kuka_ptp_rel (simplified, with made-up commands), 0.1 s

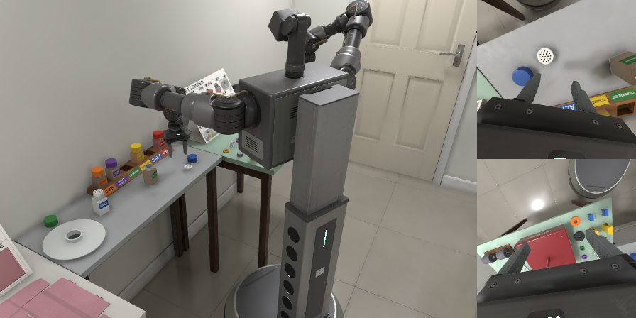R joints -36 130 32 137 -59 14 145, 371 -369 262, 0 0 -100, -31 95 0, 110. L joints 90 24 -112 87 -69 1 146, 553 209 81, 0 0 -100, 13 99 0, 60. Torso joints 756. Base. Camera -905 927 996, 70 -51 -51, -59 -81 0

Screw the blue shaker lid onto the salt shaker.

R: PTP_REL {A1 -0.01, A2 0.08, A3 0.05, A4 0.02, A5 0.02, A6 0.02, A7 0.09}
L: PTP_REL {A1 -1.14, A2 -3.40, A3 0.09, A4 -3.96, A5 0.11, A6 0.59, A7 -0.46}
